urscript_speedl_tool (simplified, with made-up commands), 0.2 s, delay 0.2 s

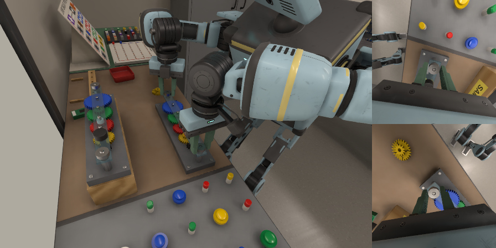R -49 378 599, 0 100 0, 99 0 -12, 30. L 57 378 339, 0 100 0, -90 0 -44, 30. Base. Camera 458, 3 66 75, 100 -5 0

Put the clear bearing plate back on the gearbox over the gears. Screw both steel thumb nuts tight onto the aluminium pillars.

right: speedl(in_tool([0.001, -0.001, -0.002, 0.00, 0.00, 0.54]), a=5)
right: rq_move(223)
left: speedl(in_tool([0.000, 0.000, 0.000, 0.00, 0.00, 0.54]), a=5)
left: rq_move(223)
set_base([0.000, 0.000, 0.00])
